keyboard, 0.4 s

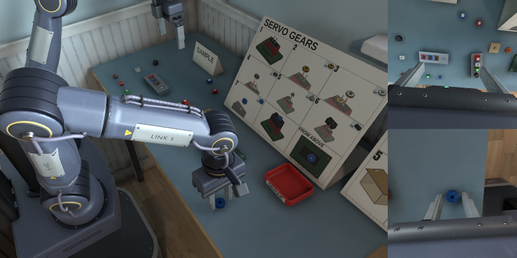R 11 637 420, 0 100 0, -85 0 -52, 38. L -108 454 901, 0 100 0, 53 0 -85, 110. Base. Camera 662, -6 69 72, 100 8 0

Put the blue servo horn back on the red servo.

R> f6
